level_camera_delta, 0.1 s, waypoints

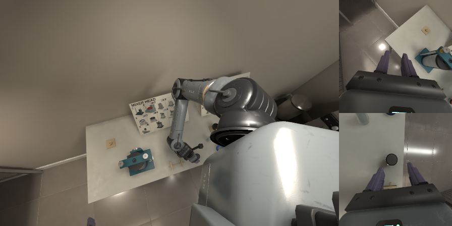R 171 943 128, 44 90 -6, 46 -29 -84, 64. L -346 705 -184, -49 81 33, 56 0 83, 34. Camera 1050, 0 90 44, 100 0 0

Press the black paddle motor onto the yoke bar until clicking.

R503501501504508497500 L500500500500501500500
